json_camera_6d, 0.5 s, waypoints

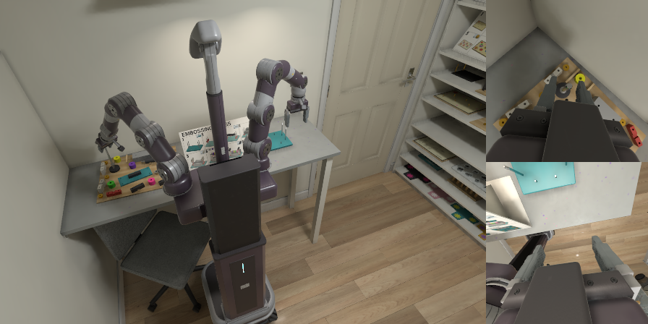R 275 -208 1524, 5 76 65, 94 -26 22, 94. L -741 -78 1581, -47 35 81, 60 -54 59, 40. Base. Camera 1094, -5 -76 -65
{"right": {"position": [0.275, -0.208, 1.524], "rotation": [-0.335, -0.595, 0.730, 0.941, -0.255, 0.224], "gripper": 0.094}, "left": {"position": [-0.741, -0.078, 1.581], "rotation": [-0.646, -0.762, -0.042, 0.602, -0.542, 0.587], "gripper": 0.040}, "base": [0.000, 0.000, 0.000]}

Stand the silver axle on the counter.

{"right": {"position": [0.275, -0.207, 1.524], "rotation": [-0.335, -0.595, 0.730, 0.941, -0.255, 0.223], "gripper": 0.094}, "left": {"position": [-0.742, -0.079, 1.581], "rotation": [-0.645, -0.763, -0.044, 0.601, -0.542, 0.587], "gripper": 0.000}, "base": [0.000, 0.000, 0.000]}
